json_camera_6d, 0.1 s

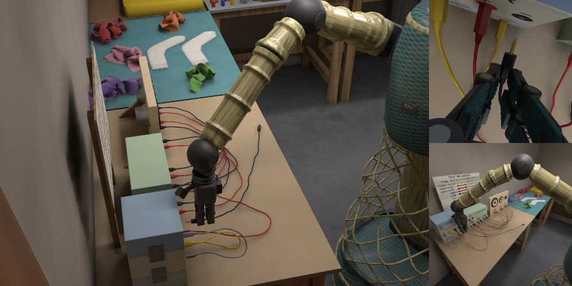R -28 216 1543, 1 80 59, -21 -58 79, 13. Base. Camera 1193, -3 -81 -59
{"arm": {"position": [-0.028, 0.216, 1.543], "rotation": [-0.978, 0.132, -0.159, -0.207, -0.580, 0.788], "gripper": 0.013}, "base": [0.000, 0.000, 0.000]}

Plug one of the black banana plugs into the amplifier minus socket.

{"arm": {"position": [-0.032, 0.217, 1.542], "rotation": [-0.978, 0.129, -0.162, -0.207, -0.574, 0.792], "gripper": 0.000}, "base": [0.000, 0.000, 0.000]}
